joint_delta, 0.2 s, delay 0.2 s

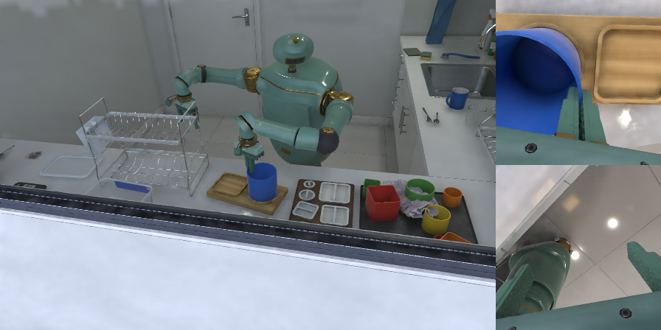R joints 89 78 -63 118 142 -131 87, 419 -386 131, 0 0 -100, 0 -100 0, 110. L joints 105 30 -83 99 136 -122 117, 506 115 127, 0 1 -100, 9 -100 -1, 2. Torso joints 246. Base. Camera 1330 998 994, -55 -60 -57, -70 71 -7

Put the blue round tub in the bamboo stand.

R501500500500501499501500 L494502498501491505497498 B500500500
